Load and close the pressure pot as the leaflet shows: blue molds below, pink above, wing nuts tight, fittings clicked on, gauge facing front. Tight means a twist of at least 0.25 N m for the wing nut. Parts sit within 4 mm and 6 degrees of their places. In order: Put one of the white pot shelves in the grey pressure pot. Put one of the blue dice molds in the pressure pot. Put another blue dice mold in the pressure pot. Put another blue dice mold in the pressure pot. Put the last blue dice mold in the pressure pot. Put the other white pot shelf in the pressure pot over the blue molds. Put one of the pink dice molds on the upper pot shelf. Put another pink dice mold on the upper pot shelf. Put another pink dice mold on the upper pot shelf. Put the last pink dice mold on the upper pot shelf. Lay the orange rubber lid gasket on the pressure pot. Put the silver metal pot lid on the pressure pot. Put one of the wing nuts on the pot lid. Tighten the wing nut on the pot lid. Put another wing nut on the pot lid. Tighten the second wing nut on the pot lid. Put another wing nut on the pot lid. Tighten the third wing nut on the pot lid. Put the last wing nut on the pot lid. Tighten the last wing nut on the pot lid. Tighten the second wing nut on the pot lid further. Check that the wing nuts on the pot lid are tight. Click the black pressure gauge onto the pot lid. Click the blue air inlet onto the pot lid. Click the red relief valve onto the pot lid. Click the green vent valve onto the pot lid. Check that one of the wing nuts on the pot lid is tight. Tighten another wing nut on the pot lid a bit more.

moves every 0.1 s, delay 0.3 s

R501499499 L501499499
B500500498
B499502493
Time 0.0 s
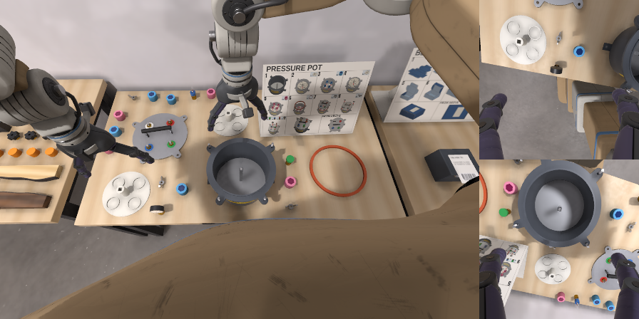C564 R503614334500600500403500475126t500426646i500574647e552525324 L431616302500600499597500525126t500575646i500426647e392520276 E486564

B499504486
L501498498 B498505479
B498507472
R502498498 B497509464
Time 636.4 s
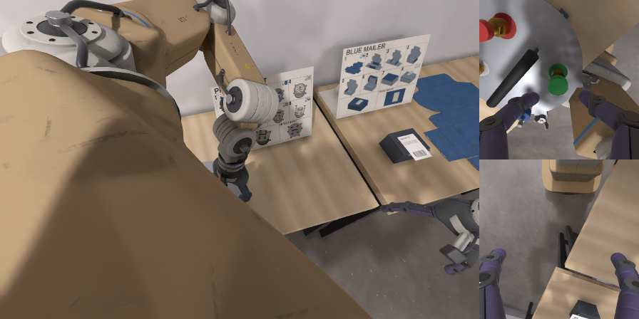C560 R596615270500600500443500582126t500426646i500574647e605533220 L496638302490598483588500452048t500533646i500468646e487552360 E555560

L499498498
hold
hold
L504498502500502501500t500507500i500494500
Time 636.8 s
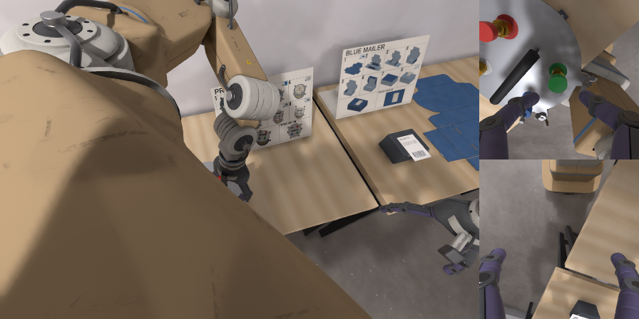C560 R596615270500600500443500582126t500426646i500574647e605533220 L496638302490598483588501452048t500533646i500468646e488550360 E555560

L509496506499505501500t500519500i500482500
L515494510499508502500t500529500i500471500
L521493513499511503500t500535500i500464500
L528491517498514504500t500534494i500462492
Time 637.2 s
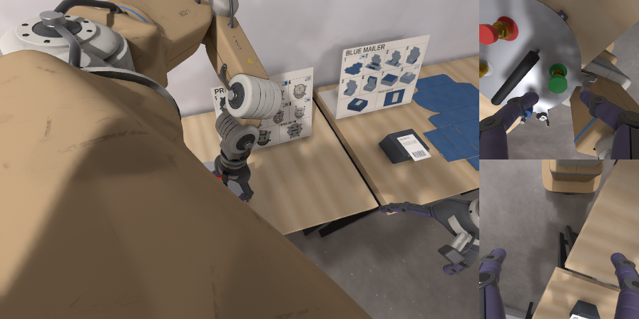C560 R596615270500600500443500582126t500426646i500574647e605533220 L498637304488598483586501449062t500540646i500462647e488549361 E555560

L533489520497516504500t500532485i500461483e519479495
L535488522496517504500t500526483i500470482e524474492
L536487523495518505500t500519486
L535488523495518505500
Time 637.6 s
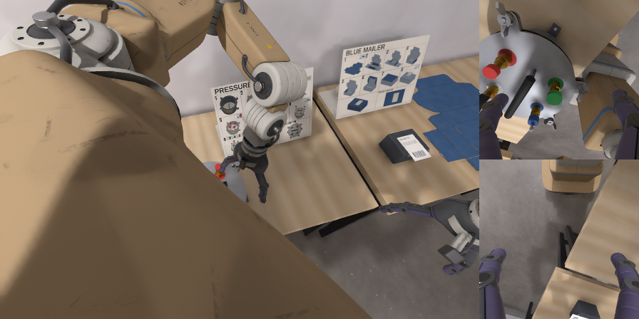C560 R596615270500600500443500582126t500426646i500574647e605533220 L507634310481597483576503435126t500578643i500423644e491545360 E555560

L532489521495517504500e531483481
L527490517496514503500t500501498i500497498e529484480
L522491514497511502500e524490481
L515494511498508502500
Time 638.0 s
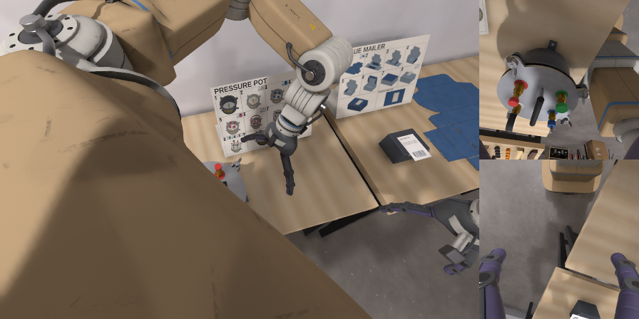C560 R596615270500600500443500582126t500426646i500574647e604533220 L524629322468593482553502415126t500602627i500401630e505534353 E555560

L510495507498506501500
hold
L500498500
L499499499501500500500
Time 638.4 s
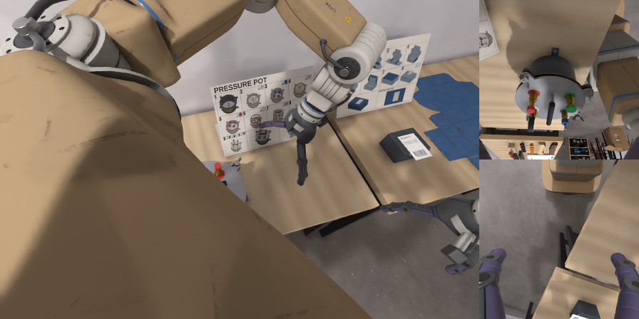C560 R595614270500600500443500582126t500426646i500574647e604533220 L531625327463591482543499409126t500602626i500398628e511530348 E555560

hold
L499499499501499500500t500494505i500507504
L497499499502495500500t500488510i500513509
L495500500504490501500i500513508
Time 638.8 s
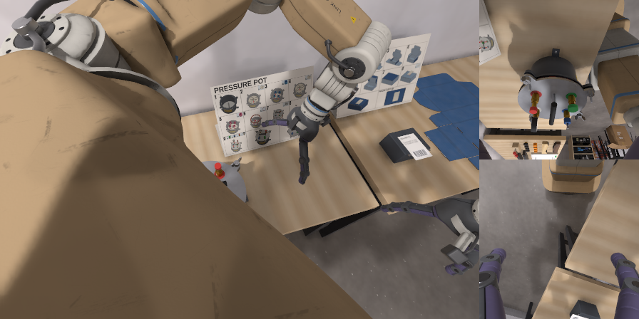C560 R595614270500600500443500582126t500426646i500574647e604533220 L532625328463591482541499409126t500602626i500398628e513530347 E555560

L492501502508483501500t500487510i500512508
L489502503510477501500t500487509i500509506
L486504504512470501500t500487508i500513508
L485505506514464502500t500489506i500513507e484503512
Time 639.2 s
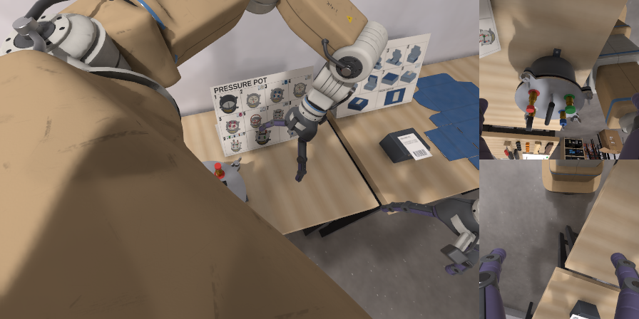C560 R595614270500600500443500582126t500426646i500574647e604533220 L530626329465592483554506416126t500589637i500411637e510530349 E555560

L484505506515460502500t500491503i500512505e483500512
L483505505515458501500t500493502i500511503e479503512
L483506506514458501500t500495500i500512501e478507513
L483505507513457501500t500497500i500513501e477507512
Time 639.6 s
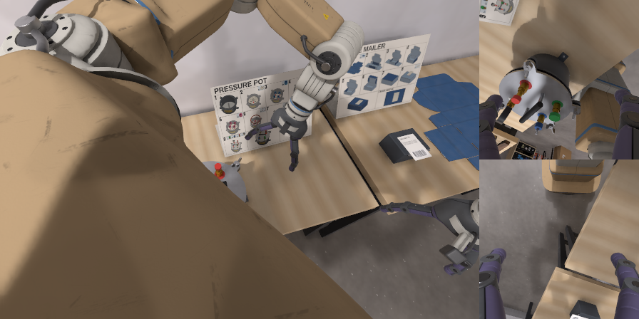C560 R595615270500600500443500582126t500426646i500574647e604533220 L524629331471594485588520457126t500574646i500425645e502533355 E555560

L483505507513456500500t500495500i500512500
L483505507512456500500t500490500i500511500
L484504507511456500500t500490500i500511500
L483505505509457500500t500491500i500512500
